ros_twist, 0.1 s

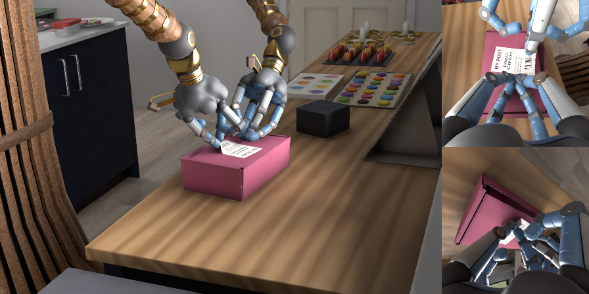R 601 -12 911, 12 39 -91, 26 88 41, 0, tips 0 -9 183, 34 0 132, 0 7 177, -34 0 133. L 650 69 900, -12 -70 -70, -78 -38 51, 7, tips 0 14 179, 14 0 179, 0 -13 178, -13 0 179. Base. Camera 1202 -1338 1411, -38 86 -34, 92 39 -5

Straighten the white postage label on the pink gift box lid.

right_twist: {linear: {x: 0.000, y: -0.001, z: 0.008}, angular: {x: 0.18, y: -0.03, z: 0.00}}
right_gripper: {position: 0.001}
right_thumb: {thumb_x: 0.000, thumb_y: 0.000, thumb_z: 0.000}
right_index: {index_x: 0.000, index_y: 0.000, index_z: 0.000}
right_middle: {middle_x: 0.000, middle_y: 0.000, middle_z: 0.000}
right_ring: {ring_x: 0.000, ring_y: 0.000, ring_z: 0.000}
left_twist: {linear: {x: 0.000, y: 0.000, z: 0.000}, angular: {x: 0.00, y: 0.00, z: 0.00}}
left_gripper: {position: 0.021}
left_thumb: {thumb_x: 0.000, thumb_y: 0.000, thumb_z: 0.000}
left_index: {index_x: 0.000, index_y: 0.000, index_z: 0.000}
left_middle: {middle_x: 0.000, middle_y: 0.000, middle_z: 0.000}
left_ring: {ring_x: -0.004, ring_y: -0.003, ring_z: 0.009}
cmd_vel: {linear: {x: 0.000, y: 0.000}, angular: {z: 0.00}}
